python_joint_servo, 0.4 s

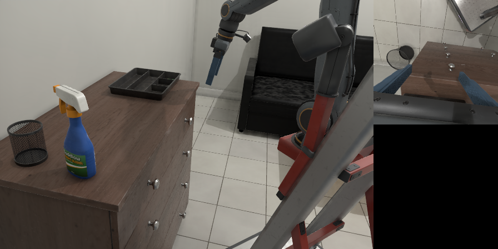R joints -5 3 116 9 52 -44, 590 78 230, 15 14 -98, -69 72 0, 128. Torso joints 430. Camera -404 830 628, 75 -48 -45, -52 -85 5
arm.servo_j([-0.086, 0.046, 2.019, 0.166, 0.916, -0.771])
arm.gripper.move(0.128)
torso.move(0.430)

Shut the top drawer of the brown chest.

finish()
